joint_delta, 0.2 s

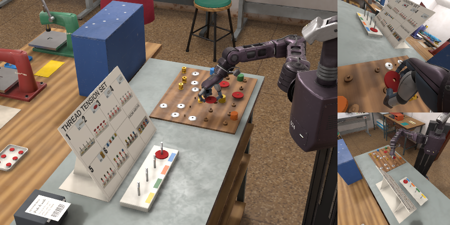R joints 100 124 -105 124 94 -51 0, 282 -413 60, 0 21 -98, 100 0 0, 27, tips 14 13 91, 13 67 92, 6 38 53, -8 35 47, -18 34 43. Torso joints 609. Base. Camera 834 1130 1127, -19 -80 -57, -97 25 -2

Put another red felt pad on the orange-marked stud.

R499457526530462489599485t500510497i502486497m500500500r500500500l500500500 B500500500
